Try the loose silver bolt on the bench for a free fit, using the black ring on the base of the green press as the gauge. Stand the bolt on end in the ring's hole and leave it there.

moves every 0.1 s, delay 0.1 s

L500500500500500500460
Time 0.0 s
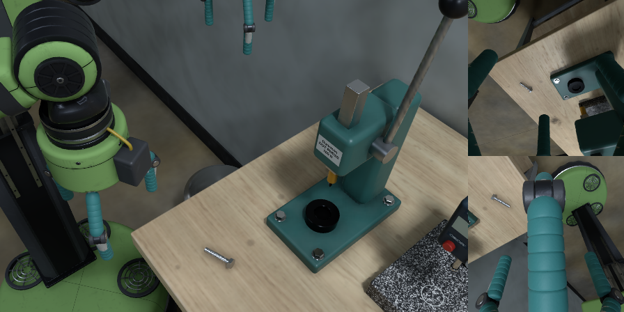C549 R463612327500600500421500439102e397574314 L502607413500600500579500561102e487565480

R491500493e489495493 L500509501500502500460
R477500481e472487484 L499523503500505500460e501512506
R461500469e456485474 L498541503500508499470e502521509
R449500461e446490470 L496555502499511499500e501522510
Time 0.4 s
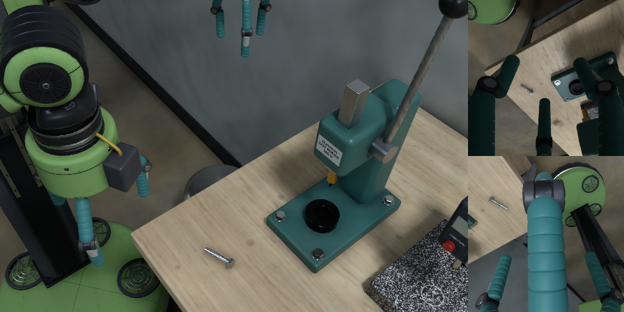C549 R457612323500600500421500439102e390571310 L503613414500600500581500558059e487569481

R449500461 L495564497499513499500
R456500466 L494568492499514499500
R470500477 L493568484500514498500
R484500488 L492566475500514498500
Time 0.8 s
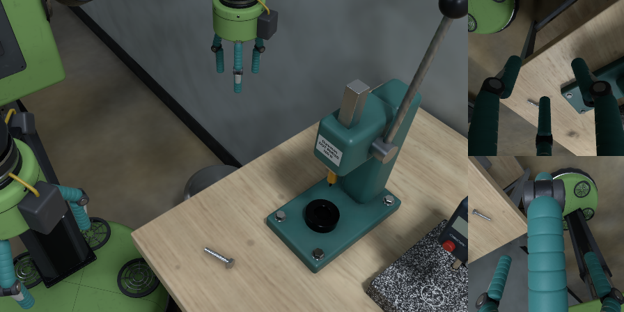C549 R442612311501600500421501439102e375571302 L501637411502600500590499544059e489576482

R494500495 L491558466499514498500
L491549459499513499500e529589463
L491538452499512499500e524590451
L489530443499513498500
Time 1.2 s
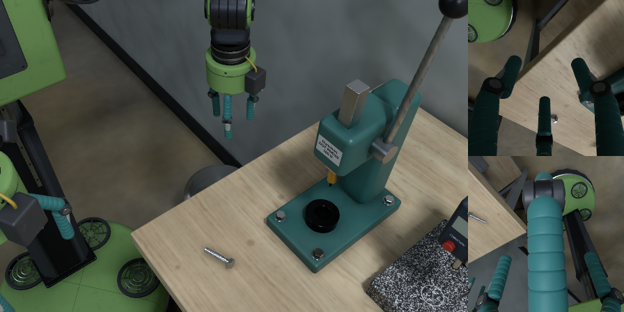C549 R441612310500600500421500439102e373571301 L498652399502600498595499531059e499601471

L487523435500514498500e515567426
L487517430500515498500e513543423
L488512428500515498500e512519425
L489509428499515497500e509504428
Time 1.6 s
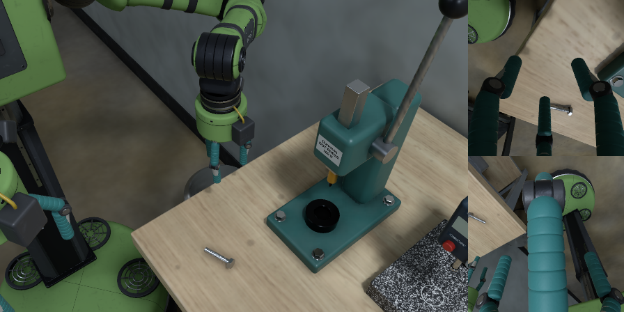C549 R441612310500600500421500439102e373571301 L494658377503600498599497515059e503618447

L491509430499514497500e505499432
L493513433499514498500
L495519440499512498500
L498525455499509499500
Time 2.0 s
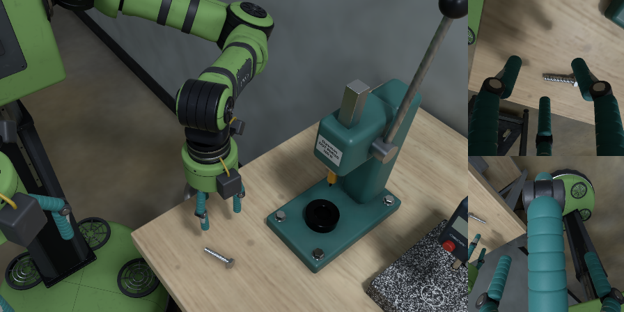C549 R441612310500600500421500439102e373571301 L492662358505600497600495502059e504619426

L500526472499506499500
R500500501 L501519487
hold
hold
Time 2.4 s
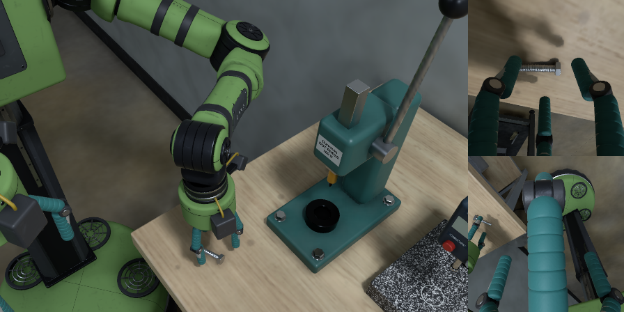C549 R441612310500600500421500439102e373571301 L492668351506600497600494496059e502622420

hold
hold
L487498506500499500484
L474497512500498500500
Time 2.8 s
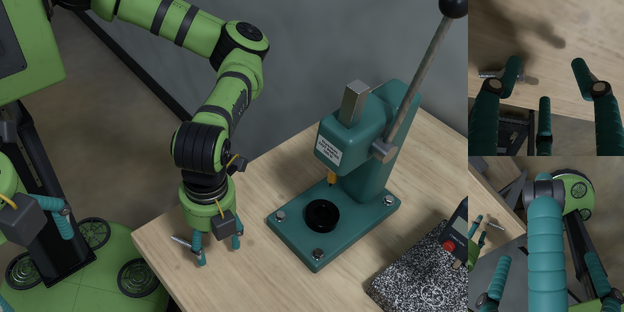C549 R441612310500600500421500439102e373571301 L491668351506600496600494496056e502622421

L462498517500497500500
L460502518
L468511514
L480518508
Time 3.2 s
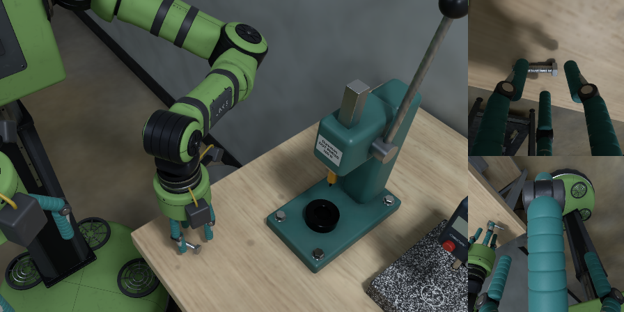C549 R441612310500600500421500439102e373571301 L480669356507600496600493499043e501625422

L491521503
L497518501
L500513501
L500506500500499500500
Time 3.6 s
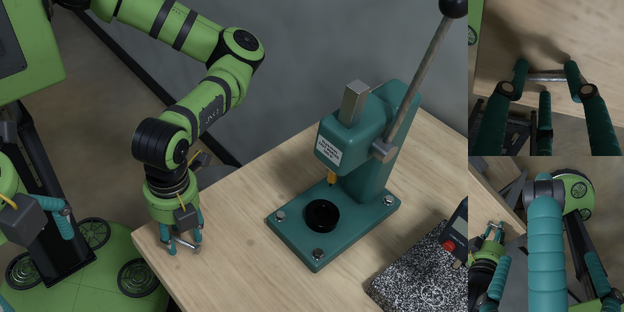C549 R441612310500600500421500439102e373571301 L477675357506600496600494499043e500628423

hold
L500502500
hold
L500502500500500500460
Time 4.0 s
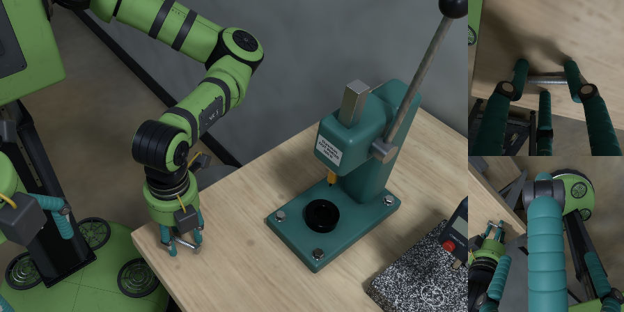C549 R441612310500600500421500439102e373571301 L477675357506600497600494500043e500628423

L500502500500500500460
L501502499499500500461
hold
hold
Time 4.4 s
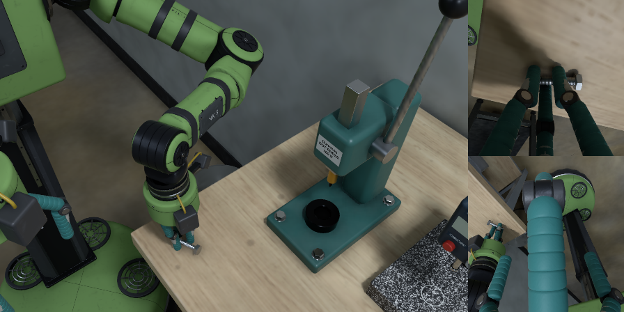C549 R441612310500600500421500439102e373571301 L477675357506600497600494500015e500628423

hold
L500499500
L499491500
L498482501
L496470502e508480494
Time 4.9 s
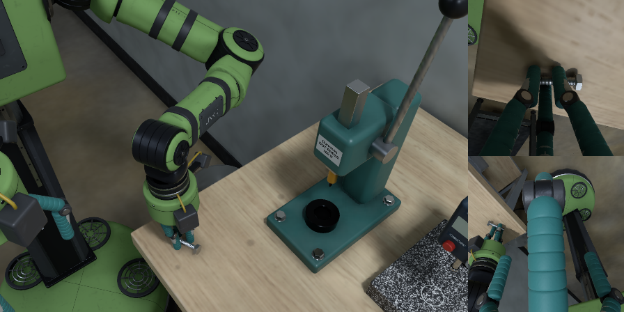C549 R441612310500600500421500439102e373571301 L477673357506600496600494500015e500627423

L495464503e511471493
L496471503e510473495
L498483501
hold
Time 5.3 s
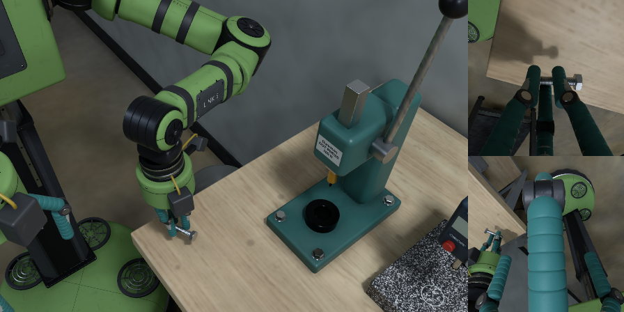C549 R441612310500600500421500439102e373571301 L476663358506600496600494500015e503620421

L500498500
hold
hold
L500497501500505498500
L500494501499510495500
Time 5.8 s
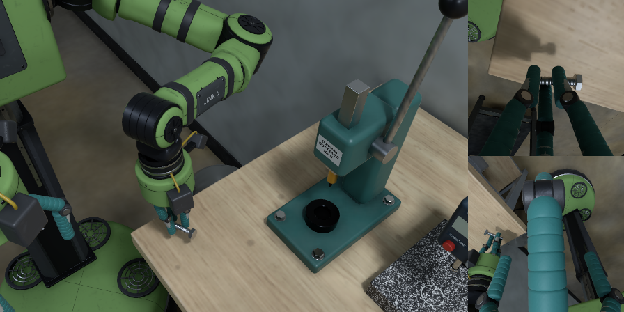C549 R441612310500600500421500439102e373571301 L476663358506600496600494500015e503619421

L502491503499516492500e505486500
L504489504499519489500e507480501
L507489506499521488500
L509490506500522488500
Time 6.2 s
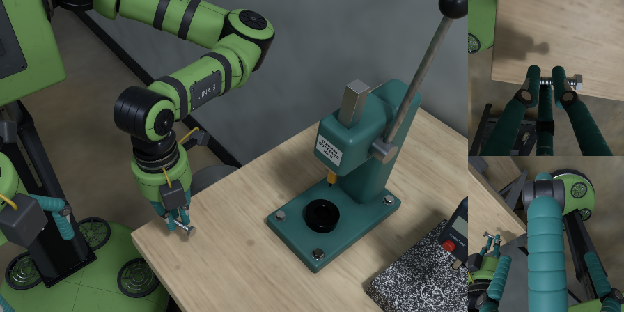C549 R441612310500600500421500439102e373571301 L476661359514599494597485483015e505614421

L511491507500523487500
L512492506501523487500
L513493506502522486500
L513493506503522486500
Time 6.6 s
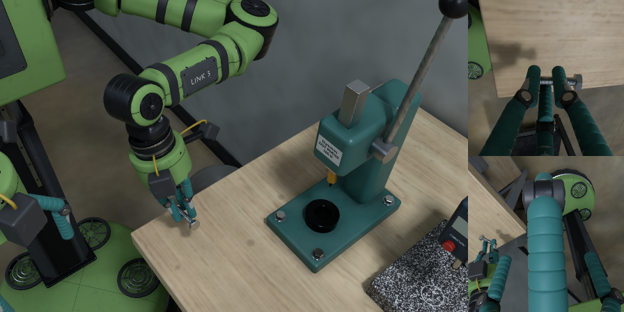C549 R441612310500600500421500439102e373571301 L480657361527596488585470457015e506611424

L514494506503522486500
L514494506504521486500
L514495506504521486500
L514495506505521485500
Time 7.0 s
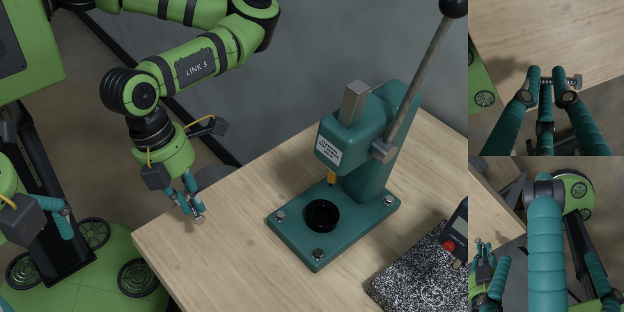C549 R441612310500600500421500439102e373571301 L484656363537592484569462439015e507609426

L514496506506521485500
L514496505506520484500
L515496505507519484500
L515496505507519484500
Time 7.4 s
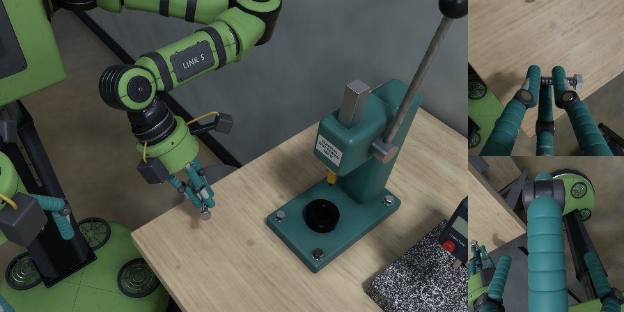C549 R441612310500600500421500439102e373571301 L489654364548585480546456423015e507607429

L515497505508519484500
L515497504509519484500
L515497504509518484500
L515497504510518483500
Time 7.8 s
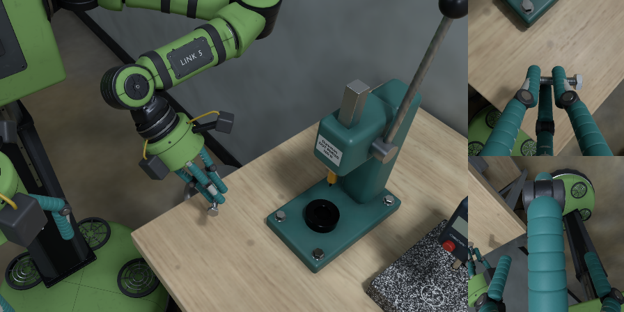C549 R441612310500600500421500439102e373571301 L494653366559577476518458411015e508606432

L515497504510517483500
L515497504511516483500
L515498504511516483500
L515498504512515483500
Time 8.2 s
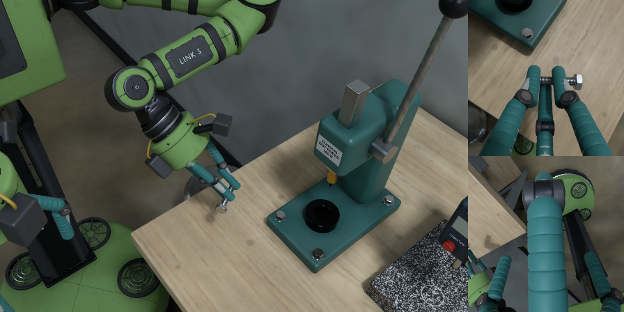C549 R441612310500600500421500439102e373571301 L499653367567569473496466406015e508605434

L515498504512515482500
L515498504513514482500
L515498503513514482500e501494504
L515499503514513482500
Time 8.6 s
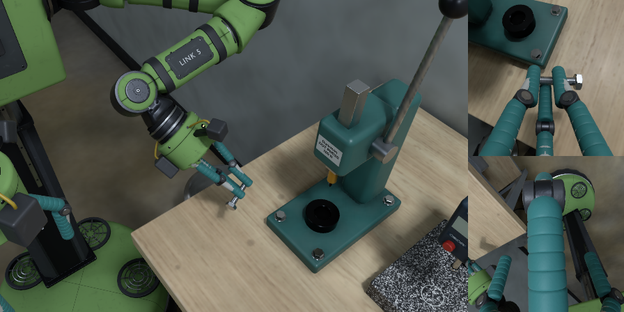C549 R441612310500600500421500439102e373571301 L504652368575558469473485405015e508604435

L515499503514512482500
L515499503514512482500
L515500503515511481500
L515500502515511481500
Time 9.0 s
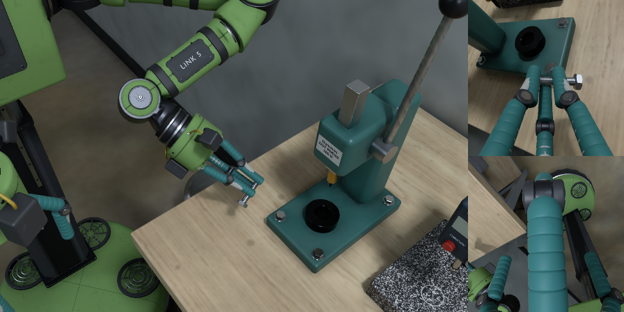C549 R441612310500600500421500439102e373571301 L508652369581549467461503408015e508603436

L515500502515510481500
L515500501515509481500
L515500501516508481500
L515500501516507481500e499507501
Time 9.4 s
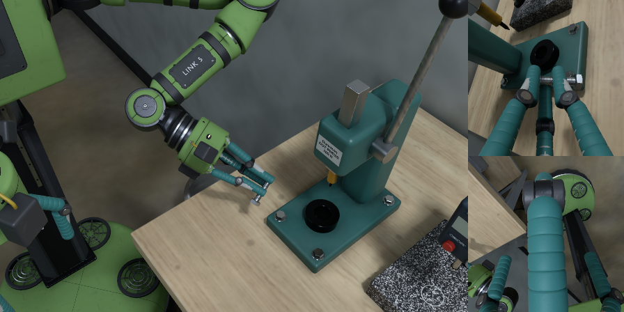C549 R441612310500600500421500439102e373571301 L514652370587535465454531417015e508603436

L515501501517507481500e498511504
L515502501517506481500e498516510
L515501500517506481500e497515507
L515502500517505481500e497514506
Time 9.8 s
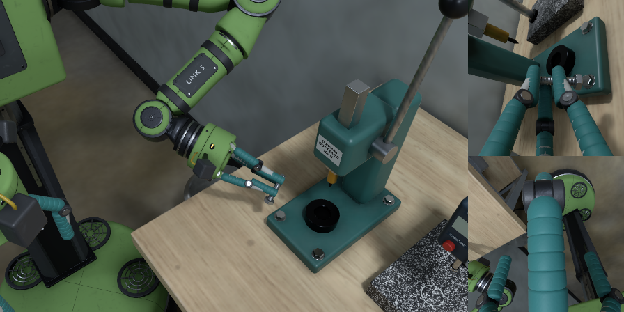C549 R441612310500600500421500439102e373571301 L518652370590524464457552427015e508607438

L515502499517504481500e497513503
L514503499517503481500e497514503
L513503498517503481500e497513500
L513503497516502481500e497514501
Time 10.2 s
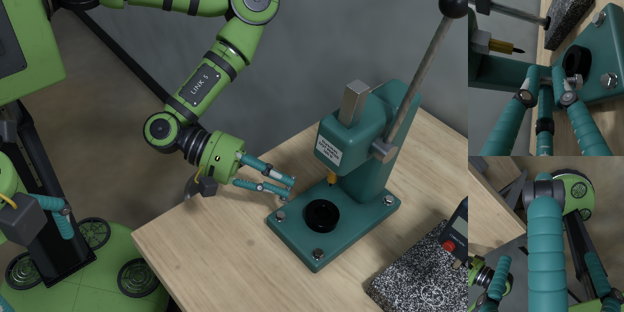C549 R441612310500600500421500439102e373571301 L524653369592510463469575442015e507611438

L513504497514501484500e497512499
L513504496510501488500e498509500
L509503497
L505502498503500497500
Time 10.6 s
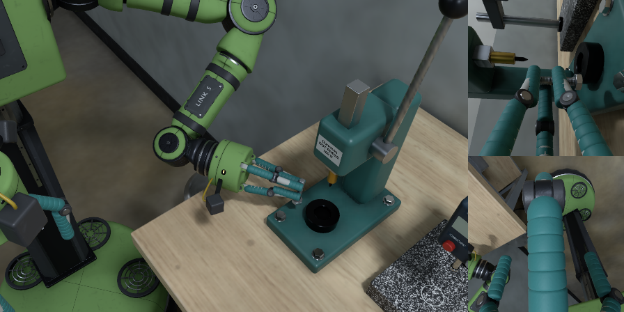C549 R441612310500600500421500439102e373571301 L527654369593501463480586452015e506614438

hold
hold
hold
L509500497
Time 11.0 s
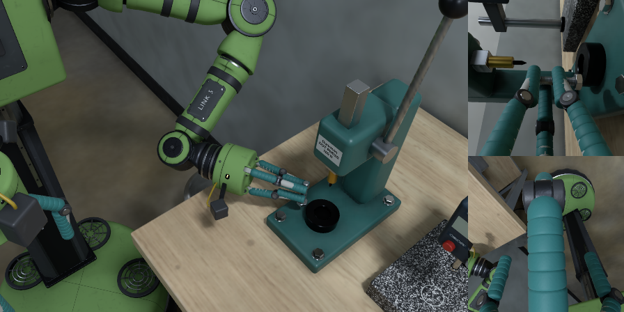C549 R441612310500600500421500439102e373571301 L528654368593501463481587454015e506614438

L517500494
L522500492
L521501492
L517502494
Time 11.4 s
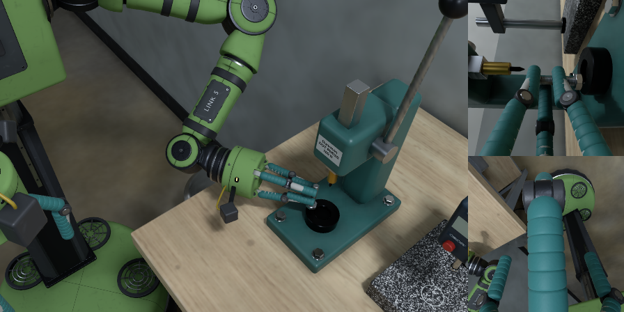C549 R441612310500600500421500439102e373571301 L534655366593500463481587454015e506614438

L512504495
L507507497
L503510498
L501511500
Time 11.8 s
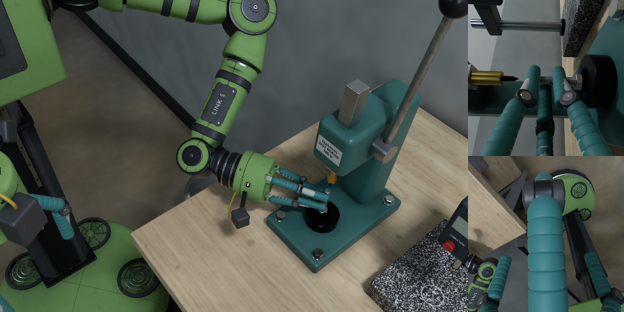C549 R441612310500600500421500439102e373571301 L537656365593500463481587454015e506614437

L500509500
L500506500
hold
hold
